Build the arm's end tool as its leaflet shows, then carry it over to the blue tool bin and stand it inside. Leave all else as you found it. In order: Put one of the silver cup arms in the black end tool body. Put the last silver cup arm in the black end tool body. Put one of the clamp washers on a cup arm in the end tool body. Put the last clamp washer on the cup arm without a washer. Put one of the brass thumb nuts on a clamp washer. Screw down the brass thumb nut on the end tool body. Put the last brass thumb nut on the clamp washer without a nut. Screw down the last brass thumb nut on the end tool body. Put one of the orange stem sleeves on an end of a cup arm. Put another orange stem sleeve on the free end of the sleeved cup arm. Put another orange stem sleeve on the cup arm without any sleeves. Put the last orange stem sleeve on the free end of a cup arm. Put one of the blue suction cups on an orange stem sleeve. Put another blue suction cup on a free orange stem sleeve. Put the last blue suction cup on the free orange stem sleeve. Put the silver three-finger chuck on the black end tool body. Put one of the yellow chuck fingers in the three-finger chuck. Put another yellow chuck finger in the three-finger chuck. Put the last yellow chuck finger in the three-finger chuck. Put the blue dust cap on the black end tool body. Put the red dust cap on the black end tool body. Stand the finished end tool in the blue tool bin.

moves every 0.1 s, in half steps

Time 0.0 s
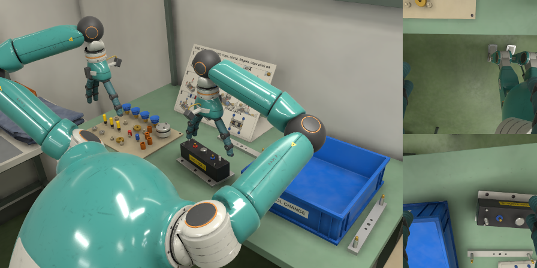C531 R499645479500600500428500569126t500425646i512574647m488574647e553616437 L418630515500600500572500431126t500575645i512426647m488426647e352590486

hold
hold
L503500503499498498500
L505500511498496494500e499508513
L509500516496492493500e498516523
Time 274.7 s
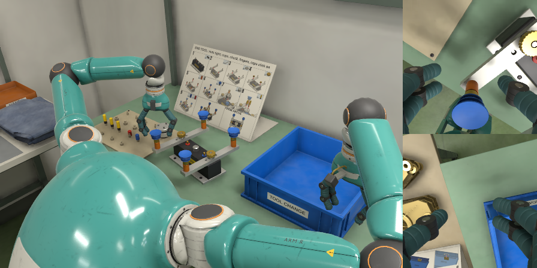C531 R572647408500600500439500579051t500466645i512534647m488534647e560612338 L455664530495600500599505487064t500541646i512460647m488460647e384615536

L502534593501472496500
L501532597501470498500
L499530596501470498500
L496530592501472496500
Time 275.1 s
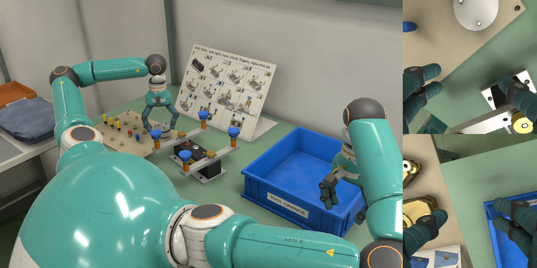C531 R572647408500600500439500579051t500466645i512534647m488534647e560612338 L454671551497600499600503509064t500541646i512460647m488460647e383618536

L495532590501472496500
L497528575503476497500
L502520555504482499500
L502512532502488499500
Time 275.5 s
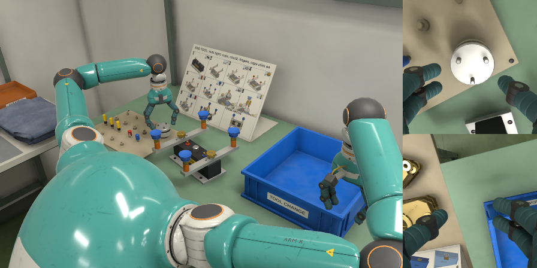C531 R572647408501600500439500579051t500466645i512534647m488534647e560612338 L454677565499600499597501525064t500541646i512460647m488460647e385620538

L500508516501492498500
L500504508
hold
L500500500
hold
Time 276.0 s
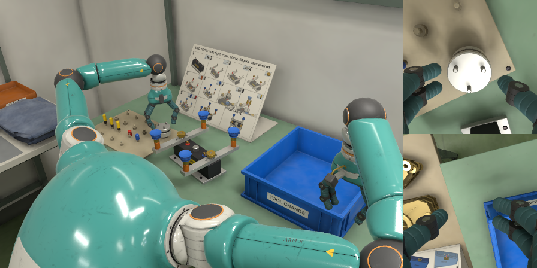C531 R572647408500600500439500579051t500466645i512534647m488534647e560612338 L454677567500600500596500528064t500541646i512460647m488460647e385621538

hold
L499510502
L495522505501500502500
L495526503
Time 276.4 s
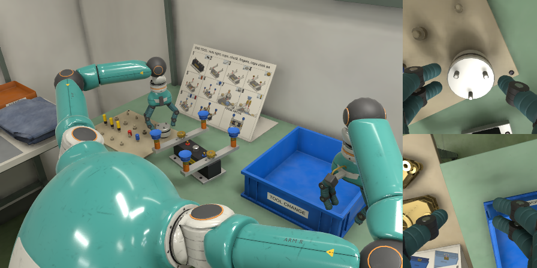C531 R572647408500600500439500579051t500466645i512534647m488534647e560612338 L454680568500600500596500528064t500541646i512460647m488460647e385621538

L498522501
L500514500
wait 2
Lt500498500i500502500m500502500
Lt500495500i500505500m500505500
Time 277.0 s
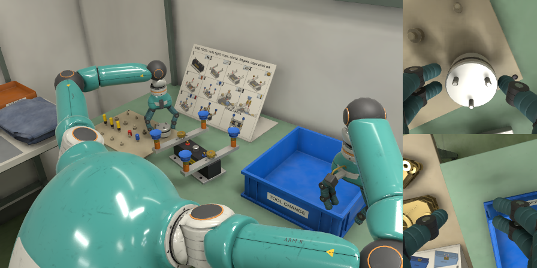C531 R572647408500600500439500579051t500466645i512534647m488534647e560612338 L453683568499600500596501528063t500541646i512460647m488460647e385622538

Lt500495500
Lt500495500i500505500m500505500
Lt500500499i500505500m500505500
Lt500501500i500505500m500505500
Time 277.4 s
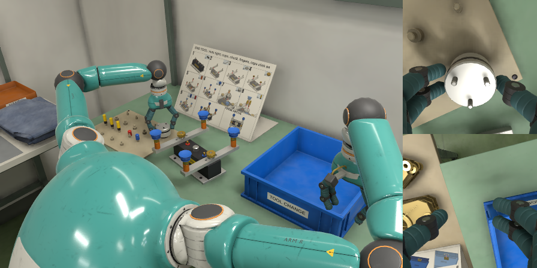C531 R572647408500600500439500579051t500466645i512534647m488534647e560612338 L453683568499600500596501528053t500536646i512466647m488466647e385622538

Lt500501500i500505500m500505500
Li500505500m500506500
Li500501500m500500499
Lt500493499i500503499m500504499
Lt500485497i500509498m500509498
Lt500479495i500515496m500515496
Lm500515496
Lt500480495i500516496m500517496
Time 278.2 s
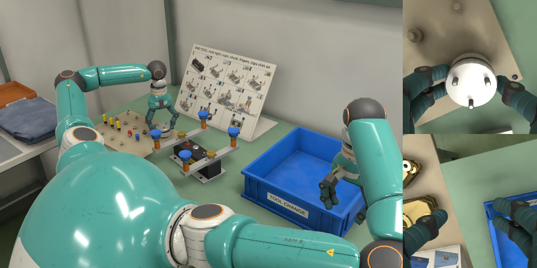C531 R572647408500600500439500579051t500466645i512534647m488534647e560612338 L453683568499600500596501528047t500535645i512471646m488471646e385622538

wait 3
L500496500
L500492500
L500480500e501486498
L499464498
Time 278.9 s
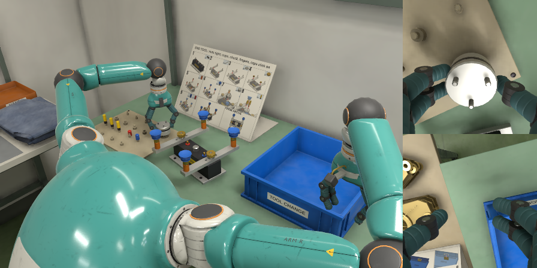C531 R572647408501600500439500579051t500466645i512534647m488534647e560612338 L453680568499600500596500528047t500535645i512471646m488471646e385621538

L501436496
L504410493
L522410467500504500500
L545434430498508501500
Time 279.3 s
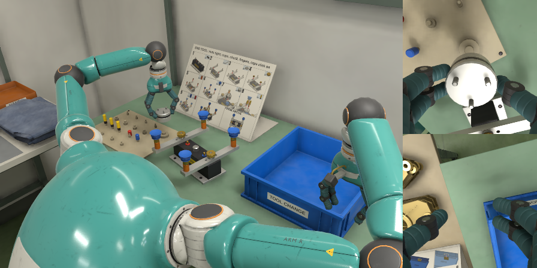C531 R572647408501600500439501579051t500466645i512534647m488534647e560611338 L457663562500600500597500526047t500535645i512471646m488471646e387617538

L563462404498512501500
L571482396500512500500
L573492393500510500500e561494513
L572494392498510501500e569490510
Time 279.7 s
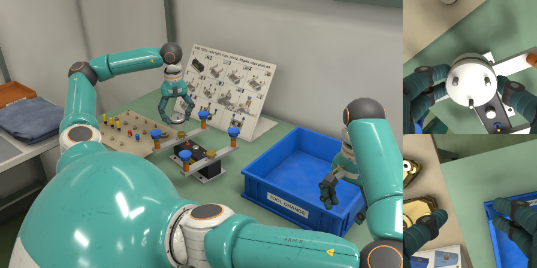C531 R572647408500600500439501579051t500466645i512534647m488534647e560612338 L472659540499600500598501517047t500535645i512471646m488471646e397616540

L571494394498512501500e579490508
L570492398498510501500e586492504
L556506423500508500500e569500502
L535526453500506500500e542506501
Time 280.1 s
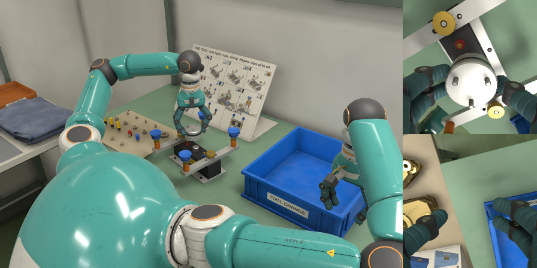C531 R572647408500600500439501579051t500466645i512534647m488534647e560612338 L485659522499600500599501511047t500535645i512471646m488471646e414615541

L517530477
L504522493
L502510499
hold
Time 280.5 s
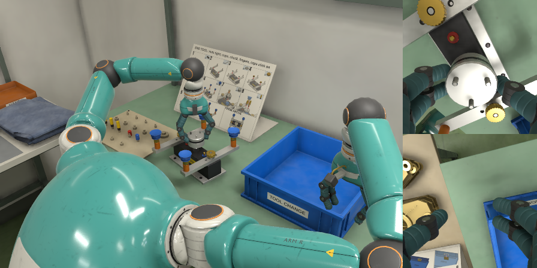C531 R572647408501600500439500579051t500466645i512534647m488534647e560612338 L487664519499600500600501510047t500535645i512471646m488471646e417616542

hold
hold
L496504501
L494514502499500498500
L494520502
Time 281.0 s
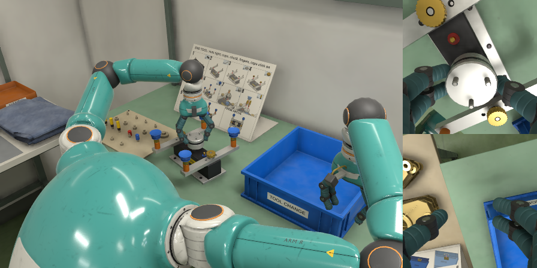C531 R572647408500600500439500579051t500466645i512534647m488534647e560612338 L486667519499600500600501510047t500535645i512471646m488471646e416617542

L496520501
L500520500
L500520500
L500518500
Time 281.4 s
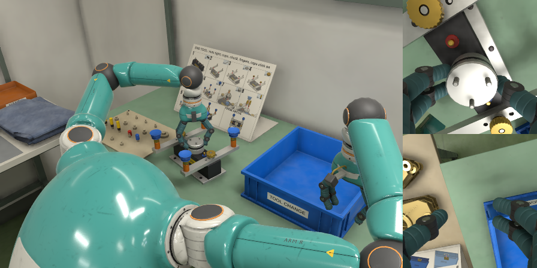C531 R572647408500600500439500579051t500466645i512534647m488534647e560612338 L486671519500600500600500510046t500535645i512472646m488471646e415619542

L500514500
L500516500
hold
hold
L501500502500500500500
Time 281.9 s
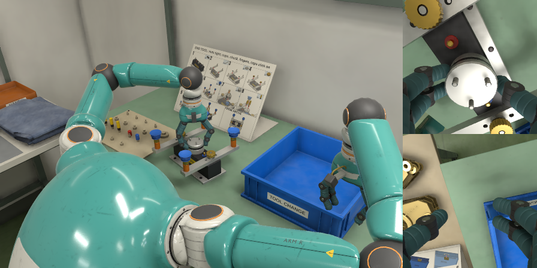C531 R572647408500600500439500579051t500466645i512534647m488534647e560612338 L486671519500600500600500510047t500535645i512471646m488471646e415619542

hold
hold
hold
L500500500
hold
hold
hold
L500498500
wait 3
Lm500516496
L500500500t500490499i500507499m500508499
Lt500501500i500499500m500500501
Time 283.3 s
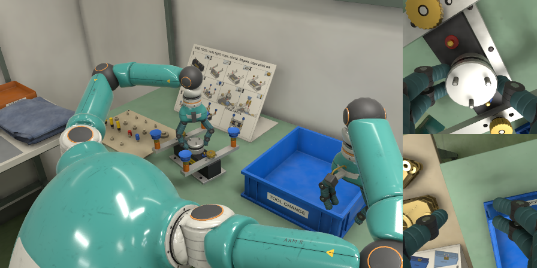C531 R572647408501600500439500579051t500466645i512534647m488534647e560612338 L486671519500600500600500510049t500536645i512470646m488470647e415619542

Lt500502500i500498500m500498500
Lt500502500i500497500m500497500
Lt500503500i500497500m500497500
Lt500505500i500492500m500492500
Lt500504500
Lt500501500
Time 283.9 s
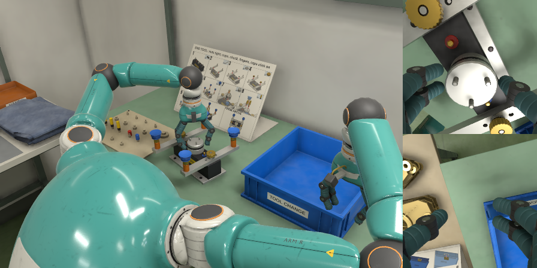C531 R572647408500600500439500579051t500466645i512534647m488534647e560612338 L486671519500600500600500510063t500542645i512462646m488462647e415619542

Lt500499500
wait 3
L500494500
L502486499499500502500
L502462501
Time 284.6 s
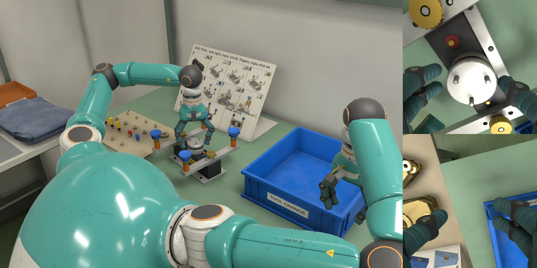C531 R572647408500600500439500579051t500466645i512534647m488534647e560612338 L486670519500600500600500510063t500541645i512461646m488461647e416619542

L501432502
L481418513500492500500
L453424533500480500500
L433456551500472500500
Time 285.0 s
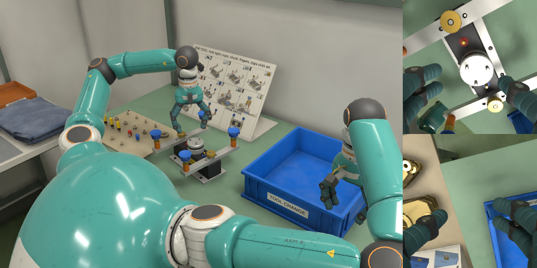C531 R572647408500600500439500579051t500466645i512534647m488534647e560612338 L482654523499600499599501517063t500541645i512461646m488461647e411613541

L423500560500468500500
L418528565500466500500
L417534570500464500500
L415532568501464502500
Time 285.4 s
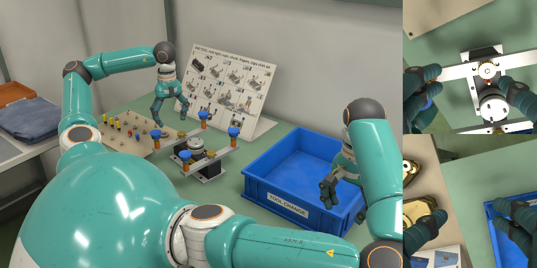C531 R572647408500600500439500579051t500466645i512534647m488534647e560612338 L464657537500600499591500541063t500541645i512461646m488461647e391615538

L412528565501466502500
L414524565500466500500
L416526566500466500500
L418528565500466500500
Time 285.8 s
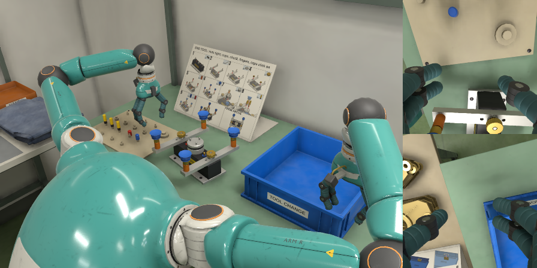C531 R572647408500600500439500579051t500466645i512534647m488534647e560612338 L447662549500600499579501561063t500541645i512461646m488461647e374615531

L416528566501466502500
L414528566501466502500
L414530566502466499500
L416530564502466499500
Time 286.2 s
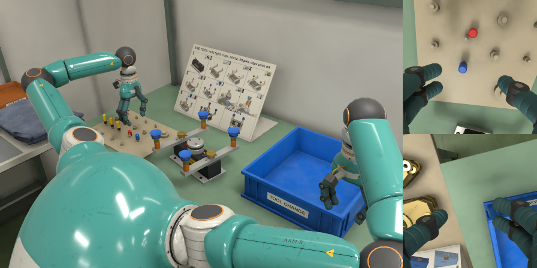C531 R572647408500600500439500579051t500466645i512534647m488534647e560612338 L429668564500600498561501579063t500541645i512461646m488461647e364614524

L419530559500468500500
L432526549501472502500
L450520536501478502500
L469514523502486499500
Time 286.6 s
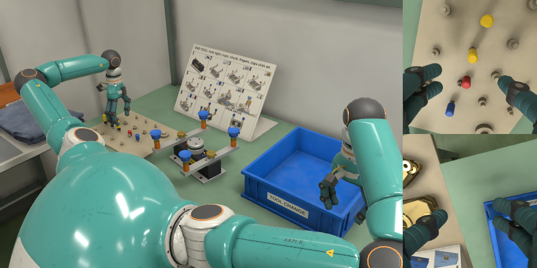C531 R572647408500600500439500579051t500466645i512534647m488534647e560612338 L413674576500600498541501591063t500541645i512461646m488461647e362613522

L483510513502492499500
L491504506
hold
hold
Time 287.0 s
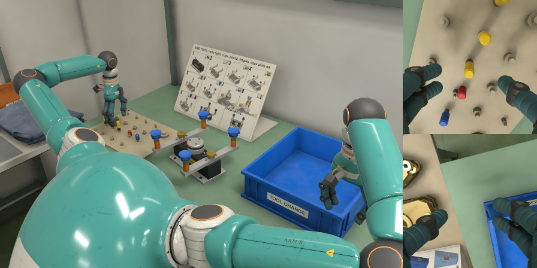C531 R572647408500600500439500579051t500466645i512534647m488534647e560612338 L409676578501600499536501593063t500541645i512461646m488461647e361613521

L500500500t500499500i500501500m500501499
L499504502501500502500t500491500i500509500m500509499
L497508503t500488500i500512500m500512500
L499516502t500488500i500512500m500512500
L501522502t500488500i500512500m500512500
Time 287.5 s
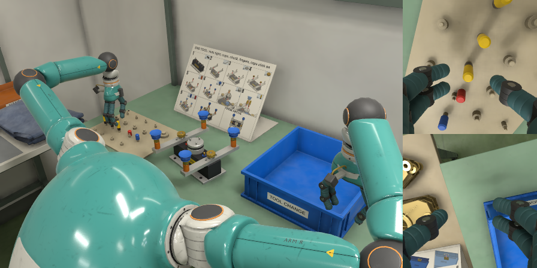C531 R572647408500600500439500579051t500466645i512534647m488534647e560612338 L408678579500600499536501593042t500530645i512471647m488471647e361613522

L500520500t500488500i500512500m500512500
L500512500t500498500i500502500m500502500
Lt500492497i500507498m500507498
Lt500498500i500501500m500501500
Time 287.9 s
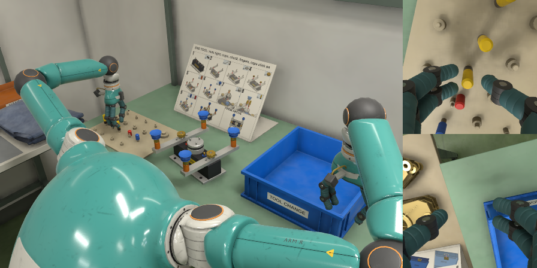C531 R572647408500600500439500579051t500466645i512534647m488534647e560612338 L408681579500600499536501593024t500521645i512480646m488480646e362614522

Lt500492498i500507499m500506499
Lt500487496i500510497m500510497
Lt500500501i500501500m500500501
Lt500501501i500500501m500500501
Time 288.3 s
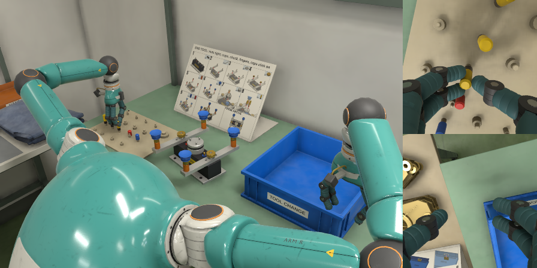C531 R572647408500600500439500579051t500466645i512534647m488534647e560612338 L408681579500600499536501593006t500511642i512488644m488487644e362614522

Lt500502501i500500501m500500501
Lt500498500
Lt500500502i500501501m500502501
Lt500499502i500503501m500503501
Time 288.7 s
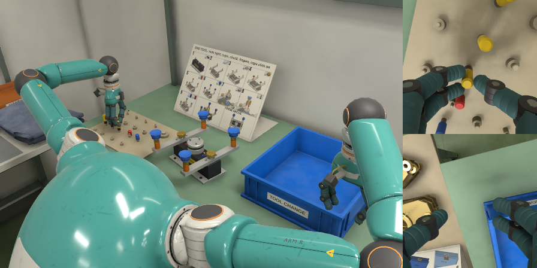C531 R572647408500600500439500579051t500466645i512534647m488534647e560612338 L408681579500600499536501593009t500513644i512487646m488487646e362614522

Lt500497501i500503501m500504501
Lt500495500i500505500m500505500
Lt500494500i500506500m500506500
L498498501t500500499i500501500m500506500
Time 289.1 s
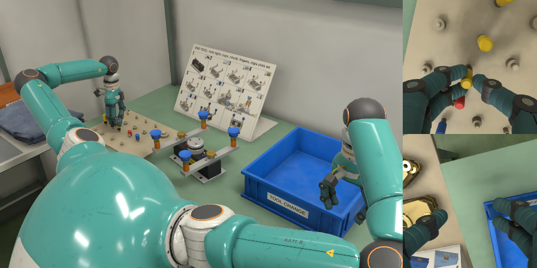C531 R572647408500600500439500579051t500466645i512534647m488534647e560612338 L408681579500600499536501593003t500510646i512490647m488491647e362614522

L498496501t500496498i500503498m500502499
L498486501t500494497i500505497m500503498
L499470498t500495498i500503498m500500498
L513462488501508502500m500501499
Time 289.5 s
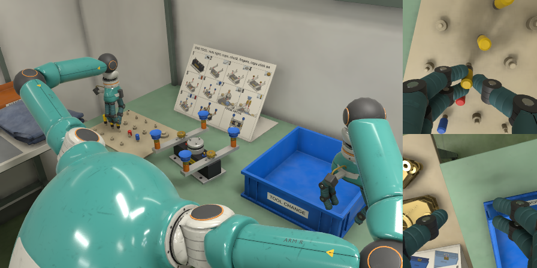C531 R572647408500600500439500579051t500466645i512534647m488534647e560612338 L408679579500600499536501593002t500510646i512490647m488492647e361613521

L538462471501520502500
L560468453500528500500m500502499
L573476441498534501500
L577480434498536501500
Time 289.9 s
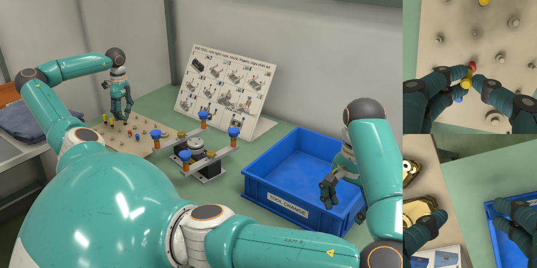C531 R572647408501600500439500579051t500466645i512534647m488534647e560612338 L420671570499600500554501584002t500510645i512489647m488491646e363613522

L579480433498538501500
L579478433498538501500
L578476438498538501500i500504499
L577476438498536501500
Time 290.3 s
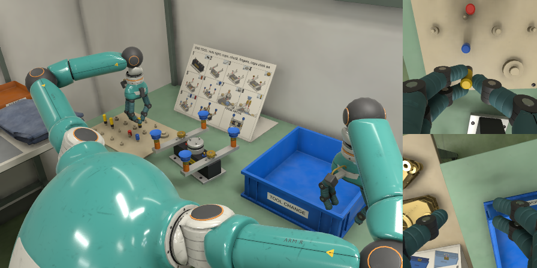C531 R572647408501600500439501579051t500466645i512534647m488534647e560612338 L437666555498600500576502565002t500510645i512490647m488491646e369615528

L577476438498536501500e552506534
L577478438498538501500
L576480436498538501500
L577482434498536501500
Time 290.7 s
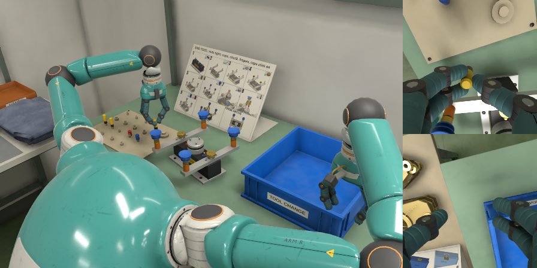C531 R572647408501600500439501579051t500466645i512534647m488534647e560612338 L454661541497600499591503542002t500510645i512490647m488491646e382617536

L581478431498536501500
L580476429498538501500
L581478433500538500500
L580480437500536500500e597484507
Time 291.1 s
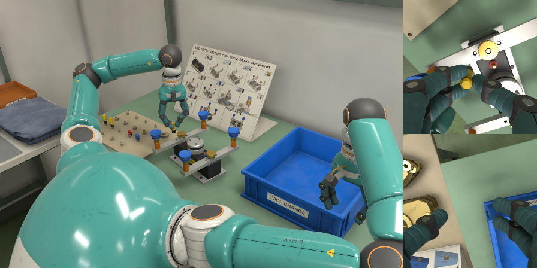C531 R572647408501600500439501579051t500466645i512534647m488534647e560612338 L471656526496600500599504515002t500510645i512490647m488491646e403618542

L581480439500534500500e598472496
L569484448500530500500e585476492
L550494464498524501500e555476489
L530504480498514501500e529484492
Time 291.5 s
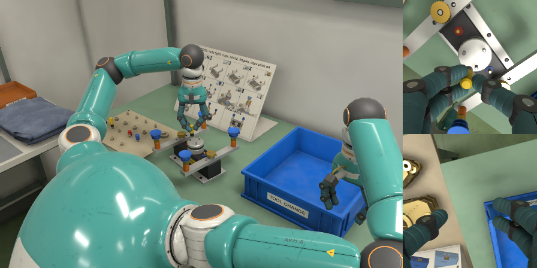C531 R572647408500600500439501579051t500466645i512534647m488534647e560612338 L486653516495600501600505492002t500510645i512490647m488491646e421612540

L511512493500506500500e510496497
L502512499
hold
L500502500
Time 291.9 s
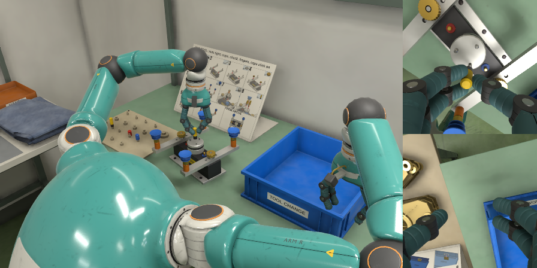C531 R572647408501600500439500579051t500466645i512534647m488534647e560612338 L488655515495600501599505489002t500510645i512490647m488491646e422612540

hold
hold
L501506502
L502514501
L502516501
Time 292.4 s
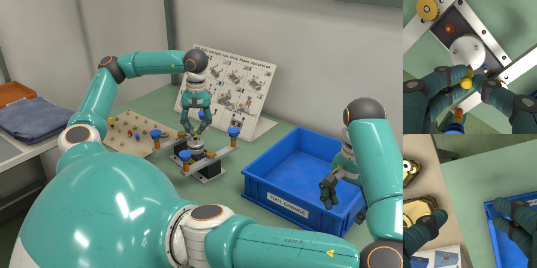C531 R572647408500600500439500579051t500466645i512534647m488534647e560612338 L488656515495600501599505489002t500510645i512490647m488491646e422613540

L501514502
L501512502
L501510502
hold
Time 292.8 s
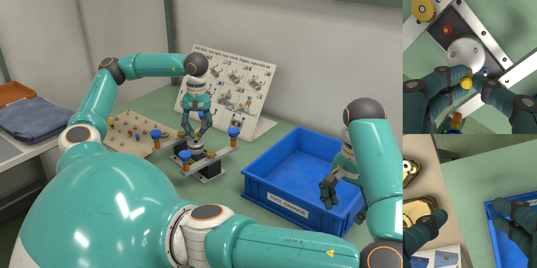C531 R572647408500600500439500579051t500466645i512534647m488534647e560612338 L488659515495600501599505489002t500510645i512490647m488492646e422614541

hold
Li500505498
hold
Lt500494498m500504499
L500506500t500490496i500508497m500507498
L500510500t500489495i500510496m500508497
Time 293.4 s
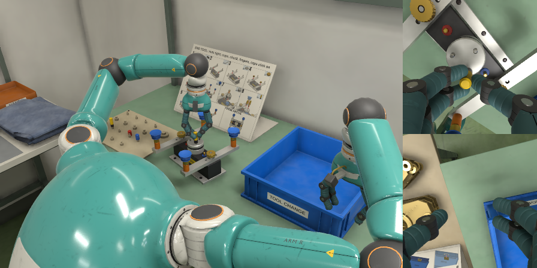C531 R572647408500600500439500579051t500466645i512534647m488534647e560612338 L488660515495600501599505489000t500508645i512490647m488493646e422614541

L498512501t500489495m500508497
L498512501
L500512500
L500514500
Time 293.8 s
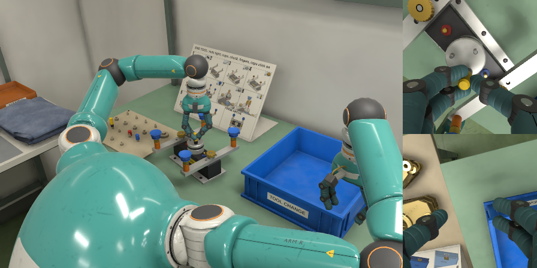C531 R572647408500600500439500579051t500466645i512534647m488534647e560612338 L488661515496600501599505489000t500507644i512490647m488494646e422614541

hold
hold
L499510502
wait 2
L501500502
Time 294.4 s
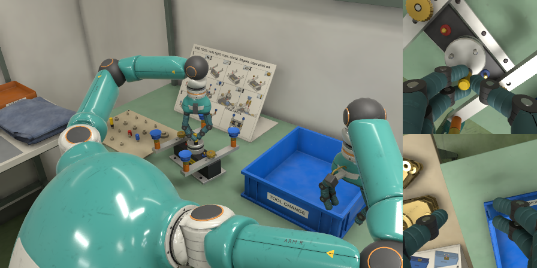C531 R572647408500600500439500579051t500466645i512534647m488534647e560612338 L488661515496600501599505489000t500507644i512490647m488494646e422615541

hold
hold
hold
L500500500
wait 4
Lt500493497i500508497m500505498
Lt500500499i500502498m500498499
